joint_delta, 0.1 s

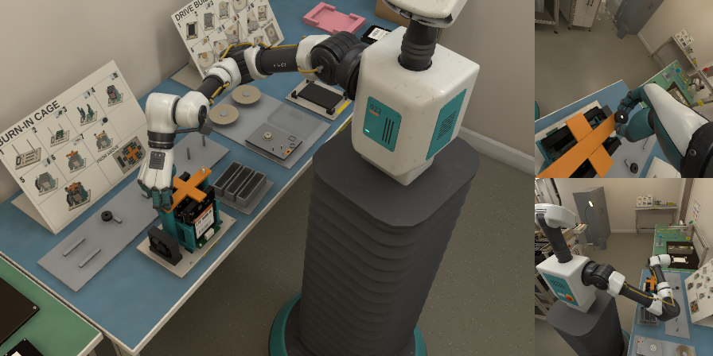R joints 1 62 123 70 -69 -8, 421 -335 1059, 0 -1 -100, 80 60 0, 22, tips 14 27 124, 24 64 125, 6 65 125, -10 43 56, -22 42 51. Torso joints 454. Base. Camera 893 483 2154, -47 -48 -74, -72 70 1

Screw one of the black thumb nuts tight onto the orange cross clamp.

R466482542366498680485t502512497i499493498m501495498r500499500l501500501 B500500500
